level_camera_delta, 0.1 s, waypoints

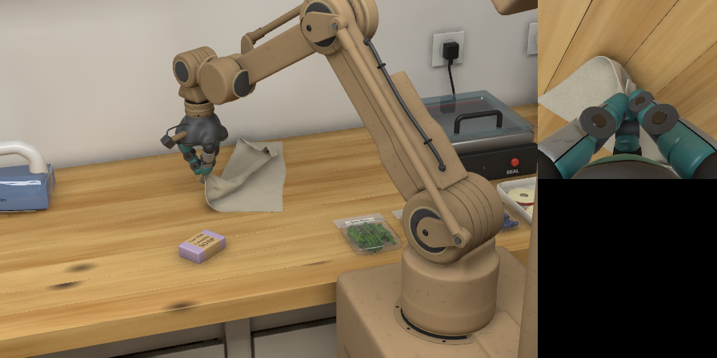R -164 795 1691, 0 100 0, -38 0 93, 0, tips 0 -7 118, 10 6 120, -8 5 119. Camera 885, -2 44 90, 100 4 0

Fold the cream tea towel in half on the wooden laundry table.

R501503499500499500511t500521481i475485473m523487476
